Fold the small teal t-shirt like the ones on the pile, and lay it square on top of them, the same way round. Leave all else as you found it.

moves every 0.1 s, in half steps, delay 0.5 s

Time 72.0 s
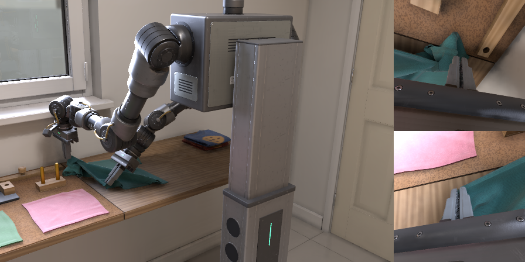C518 R420669610445570454436499577004e507590667 L374657641498599513426490567003e436614589

R497498512 L482480516
R496498517 L480480518
R498500514 L480482516
R498500516 L482482516
R498498514 L482480516
R498496514 L482480518
R497498512 L480480518
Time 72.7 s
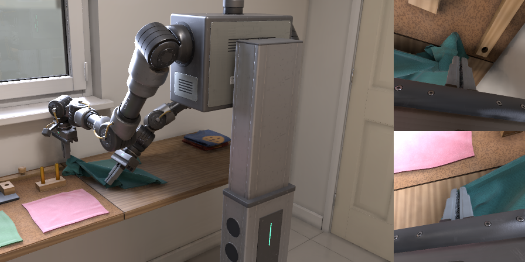C518 R419669611445570454436499577004e507589668 L373657642498599513426490567003e435613590

R497500510
hold
hold
R502498500
hold
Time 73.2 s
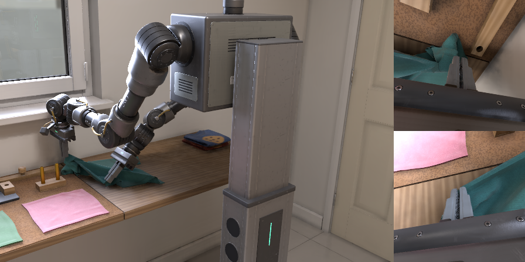C518 R419669614445570454436499577004e507589669 L371656644498599513426490567003e433611592

hold
R499498506 L487480513
R497498512 L484480516
R496498517 L482478516
R498498514 L482480516
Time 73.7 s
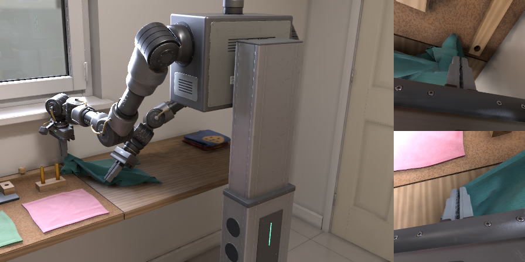C518 R418669616445570454436499577004e507588669 L370656645499599513426490567002e432611593

R498498514 L480478516
R498498514 L480478516
R498498514 L480478516
R498498514 L480480516
L481480514
